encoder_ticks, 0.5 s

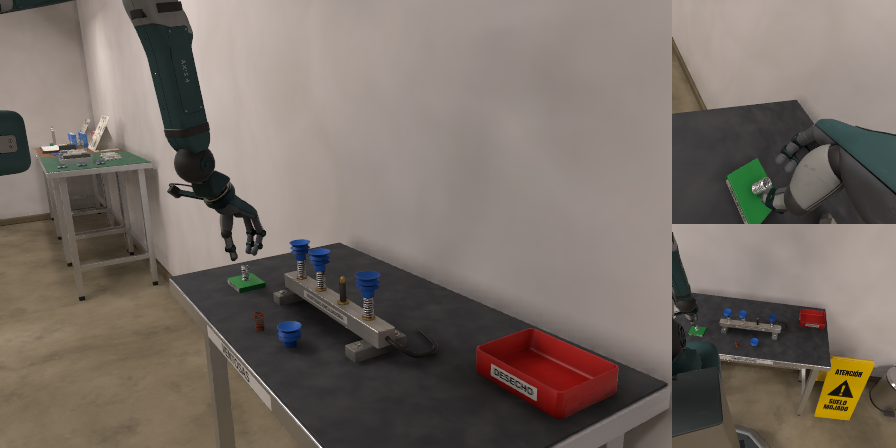R joints -1 63 109 -29 0, 579 22 79, 0 0 -100, 100 1 0, 33, tips 15 23 125, 21 71 125, 4 71 125. Torso joints 867. Base. Camera -180 -852 415, 76 61 -24, 62 -79 -4
2040,2762,3288,1723,2049,33,15,23,125,21,71,125,4,71,125,867,0,0,2048

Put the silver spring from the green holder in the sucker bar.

2039,2837,3233,1703,2049,33,15,23,125,21,71,125,4,71,125,867,0,0,2048
